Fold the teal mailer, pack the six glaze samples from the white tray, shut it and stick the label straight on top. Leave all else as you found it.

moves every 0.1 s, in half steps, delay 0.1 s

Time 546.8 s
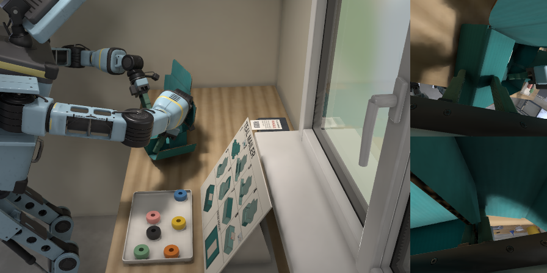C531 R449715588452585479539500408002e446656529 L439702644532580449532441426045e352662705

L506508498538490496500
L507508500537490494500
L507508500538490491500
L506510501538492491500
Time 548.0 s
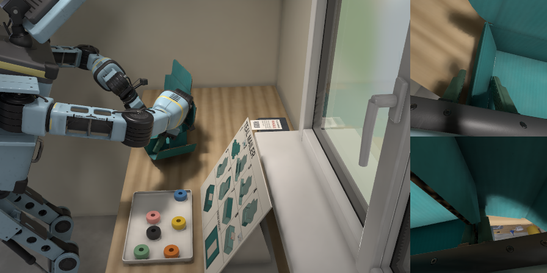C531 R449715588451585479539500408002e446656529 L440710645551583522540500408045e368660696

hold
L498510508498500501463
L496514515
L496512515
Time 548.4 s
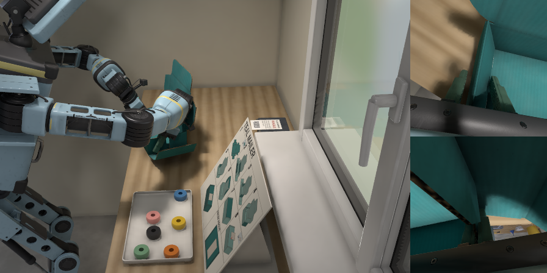C531 R449715588451585479539500408002e446656529 L440711645551583521539499408033e368660696

hold
hold
L501502502
L501502502501500502500
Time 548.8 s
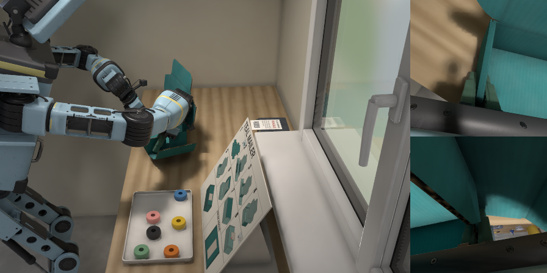C531 R449715589451585479539500408002e446656530 L439712647551583521539500408010e366660697

L501502502501500502497
hold
hold
hold
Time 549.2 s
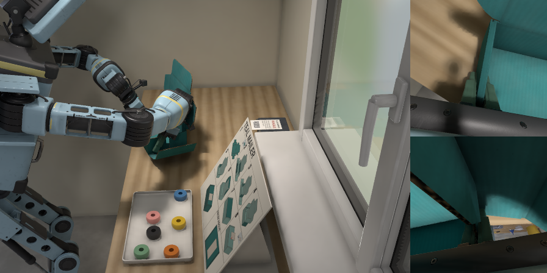C531 R449715589451585479539500408002e446656530 L439712647550584522539500408009e366660697

hold
hold
hold
hold
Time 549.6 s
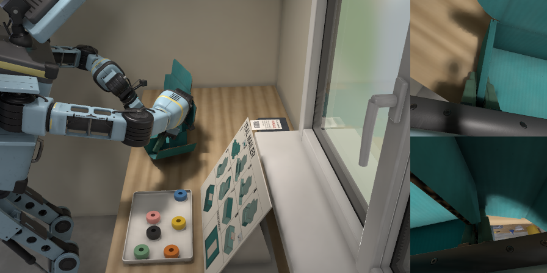C531 R449715589451585479539500408002e446656530 L439712647550584522540500408009e366660697

hold
R495514493496498508540 L503510501500500500504
R495514493496498508540 L503518501
R495512493496500508540 L503524501
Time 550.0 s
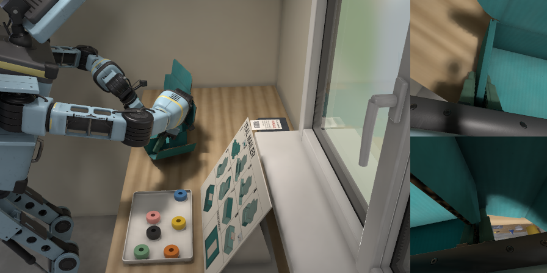C531 R449715588451585479540500408012e446656530 L439713647550583522539500408013e366660697

L503526501
L501532502
R502508496 L501538504
R519484504 L501538504
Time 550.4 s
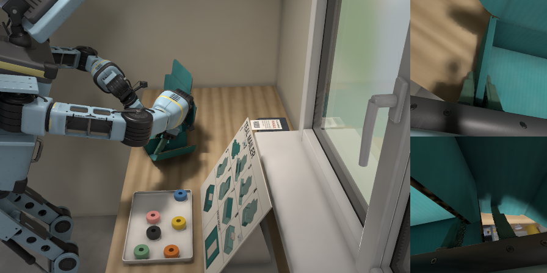C531 R448714588450584478540500408045e446656530 L439714647550584521539500408014e366661697

R538456513e504464531
R544438518501500497500e508444529 L502534503
R541436518505500489500e508446512
R531452510511502480500
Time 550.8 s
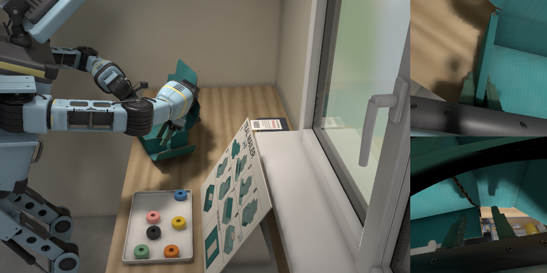C531 R455704591451585478540500408045e447650534 L439715647549585521539500408013e366662697

R518470502514502471500
R513476498516500467500
R510478500518500466500
R512478499518502466500
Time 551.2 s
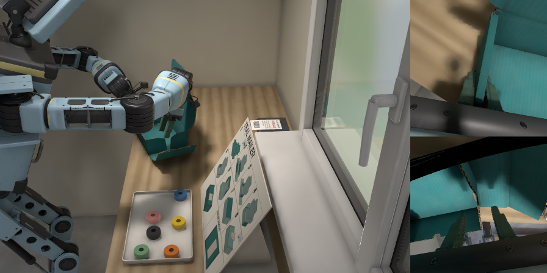C531 R459697591470595488539501408045e449642526 L439715647548585521539500408013e366662697

R513478498517502469500
R514478495517502469500
R515476487517502469500
R525476466519500475500
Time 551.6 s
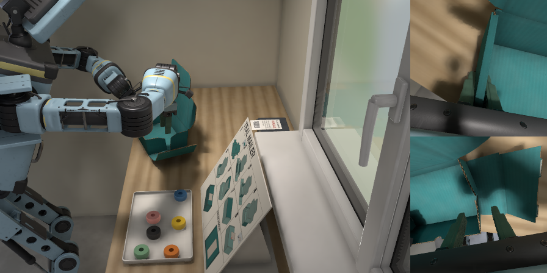C531 R461692590495600502539504408045e450638515 L439715647548585521539500408013e366662697

R534480443518500483500
R541490421514500495500
R543500410508500509500
R545504404506498515500
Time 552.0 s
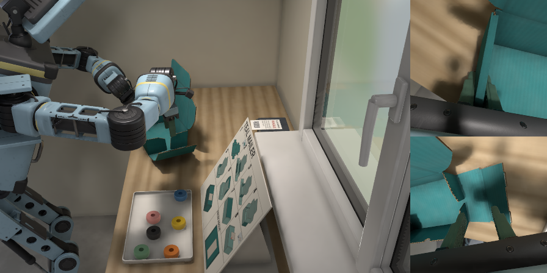C531 R468688576504599514539511409045e447638496 L439715647548585521540500408013e366662697

R545508406507498517500
R540526420511498517500
R531548440515498514500e474520452
R516574477519500514500e482528471
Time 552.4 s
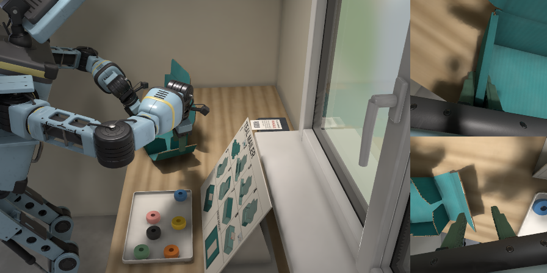C531 R476692557492597521539522411045e441640481 L439715647548585521540500408013e366662697

R499582516523500513500
R480554555525500512500
R469510579527500511500
R468486580528500512500
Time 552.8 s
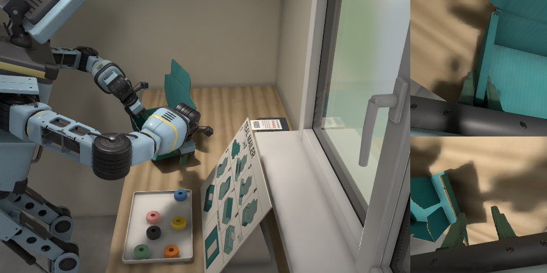C531 R474704562484591538536541416045e439648478 L439715647548585521540500408013e366662697

R471478571532500515500
R471478568535500515500
R471480568535500515500e500520510
R470488574529500514500
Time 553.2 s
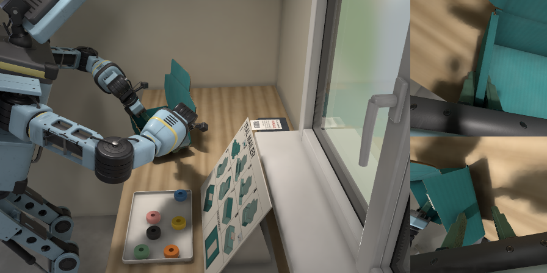C531 R467699577475577558531563429045e439652480 L439715647548585521539500408013e366662697

R471498575521500510500
R476514567507500503500
R480526555491500494500
R488524535480504485500
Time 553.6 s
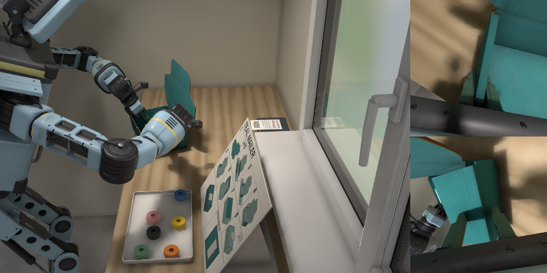C531 R461699592472569566527572436045e441657486 L439715647548585521539500408013e366662697

R498516518475510478500
R503510508475512474500e515462514
R503508508475510471500
R505508507477510470500
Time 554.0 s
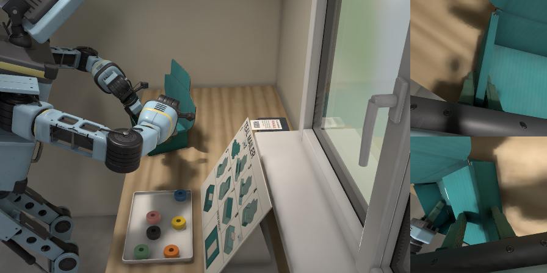C531 R459702596489583555533555423045e444652491 L439715647548585521539500408013e366662697

R506510505480510470500
R506510505480510470500
R505510507480508467500
R506510505480508467500
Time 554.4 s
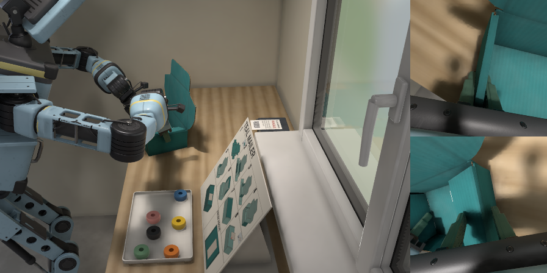C531 R460703597513590541537534414045e446647497 L439715647548585521539500408013e366662697

R507514503483506468500
R507514503485504467500
R507518503483504468500
R509530496484504470500e503506537
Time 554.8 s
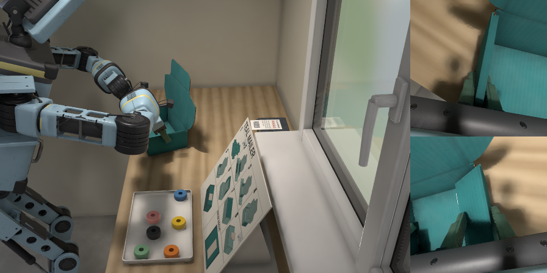C531 R460705597537588529540514409045e448647504 L439715647548585521539500408013e366662697

R511542488486502476500e501512526
R511532488490502485500
hold
hold
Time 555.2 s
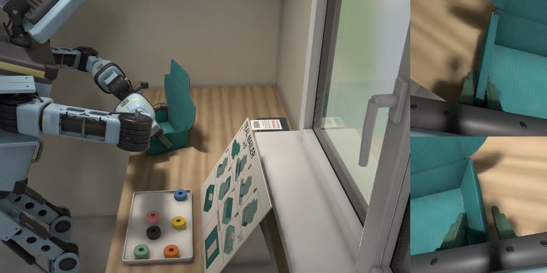C531 R461710596551583522539500408045e449648510 L439715647548585521539500408013e366662697

R507512493498500501463 L503530505504500495493
R510518486 L503530505504500495493
R508516487 L503530505504500495493
L503530505504500495495
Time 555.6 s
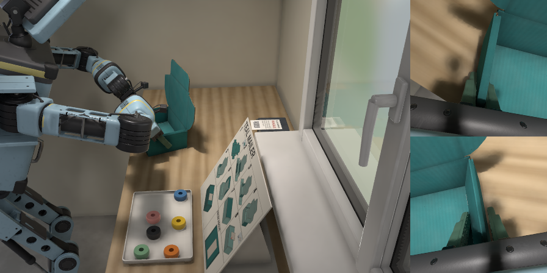C531 R461712595550583523540501408025e448649509 L439715647548585520539500408009e366662697

hold
hold
hold
R504502499498500501497
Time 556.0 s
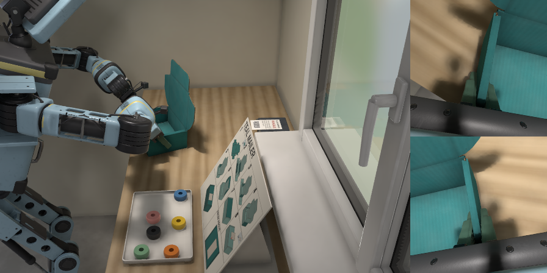C531 R462712594551583522539500408010e448649508 L439715647548585521539500408009e366662697

hold
hold
R506510501501498502505
R506518501501498502504
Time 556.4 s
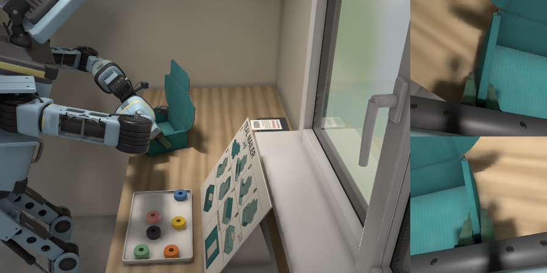C531 R462712594551584521539500408009e448649508 L439715647548585521539500408009e366662697

R504526499
R503526501498500501500
R504532499
R504534499
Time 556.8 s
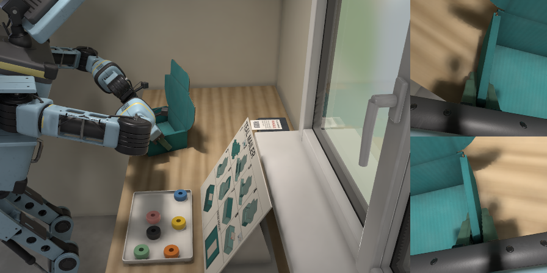C531 R462714594550584521539500408013e448651508 L439715647548585521539500408009e366662697

R504532499
R506532498
R506530498
hold
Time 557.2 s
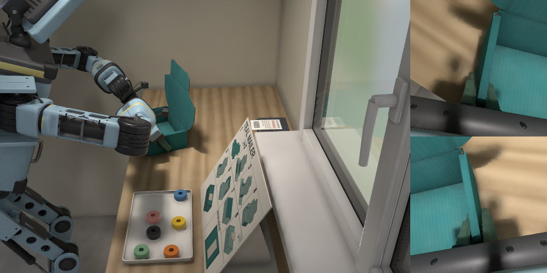C531 R462715594548585521539501408013e448651508 L439715647548585521539500408009e367662697

R507530500501500494487
hold
hold
hold
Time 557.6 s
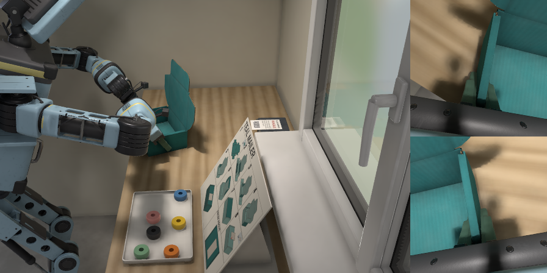C531 R462715594548585521539500408009e448651508 L439715647548585521539500408009e366662697

hold
R506528501
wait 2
R507530500498500494515 L502532506507498495514
R508532497494500492500 L503534508509498496500
R510536493488500489500e499508520 L499536513517500500500
R512538489483500485500e500506529 L499540516524500503500
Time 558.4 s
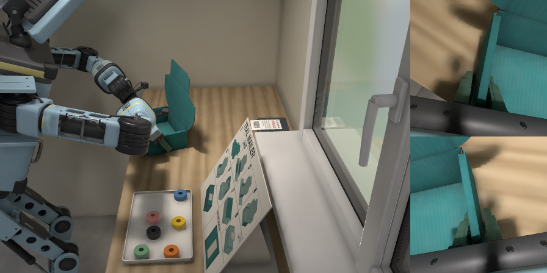C531 R462715594549585519539498408024e448651509 L439715647548585522539502408023e367662696

R510538490487500487500e499512523 L499540513521500503500
R508538494492500491500 L500540510
hold
R508536497497500492500 L501538509509498496500
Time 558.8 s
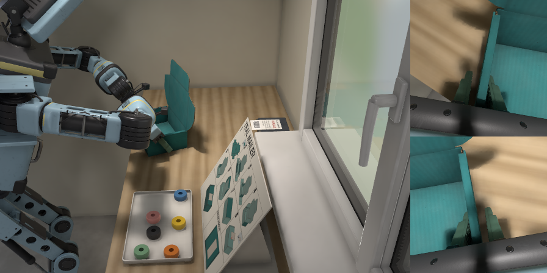C531 R462715592552585511539488409024e448649513 L438715648544585529538512408023e370661694

R508536497496500491500
R509536496 L502538511509498496500
hold
R509536496498502489500 L502538511512498497500
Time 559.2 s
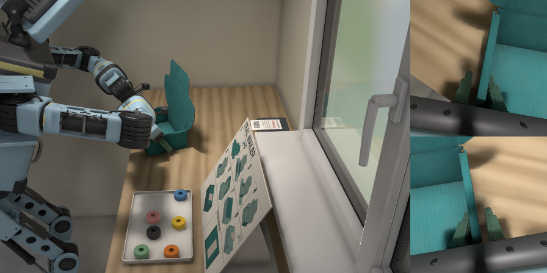C531 R462715592552585510540487409024e449649513 L438715648544585530538512408023e370661694

R509536496496502491500
R509538496496502491500
L501540512512496497500
R509536496495502489500
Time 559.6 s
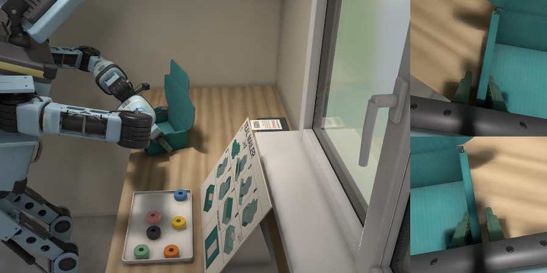C531 R463715592552585510540486409025e449649514 L438715648544585530537513408024e370661694

L501540512512496497500
R510538493
R510538493495504489500 L501540512513496498500
hold
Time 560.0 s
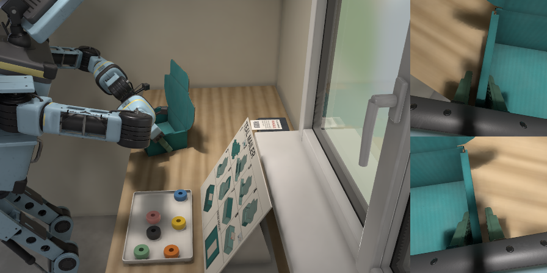C531 R463715592552585510541485410025e449649514 L438715648544585531537514408024e370661694

hold
R509530499503504493484 L503532508503494493484e499510498
R507522503512504497500 L505526504495494489500
R507516503516506499500 L506518501491496487500
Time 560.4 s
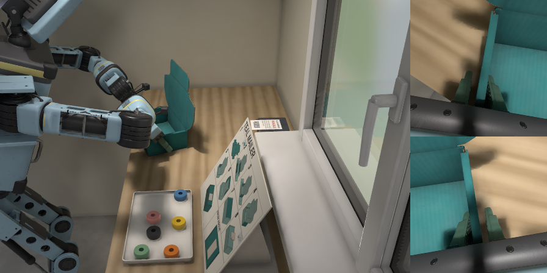C531 R462715593551585511541487410018e449649513 L438715648544585529537513408022e370660694

R507508503516504499500 L505508504491496487500
R507498503512500497500 L505498504497498488500
R507490503507498493497 L503490505502498492500
R504490502 L502492503
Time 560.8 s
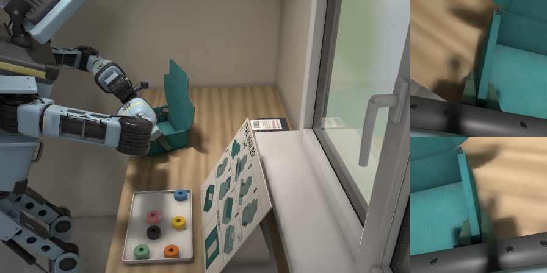C531 R462715594548585520539500408010e448651509 L439715647548585521539500408010e367661697

R500496500501500497500 L499496503502500496500
hold
hold
B500500499
